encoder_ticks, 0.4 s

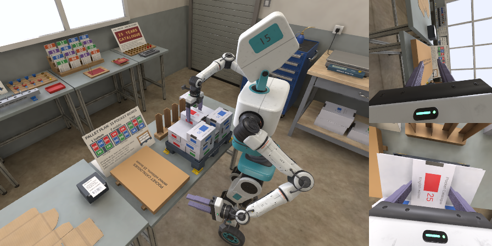R joints 102 17 -102 94 -79 81 87, 443 -32 243, 0 0 -100, -21 -98 0, 111. L joints -65 3 46 109 -29 44 -28, 200 491 155, 98 6 -18, 18 1 98, 46. Torso joints 384. Base. Camera -49 999 1122, 37 -67 -64, -88 -48 0
3210,2238,882,3114,1151,2966,3036,111,1307,2087,2567,3293,1720,2547,1734,46,384,0,0,2048

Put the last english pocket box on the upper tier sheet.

3208,2239,882,3116,1149,2966,3037,126,1308,2087,2566,3292,1720,2548,1734,46,384,0,0,2048
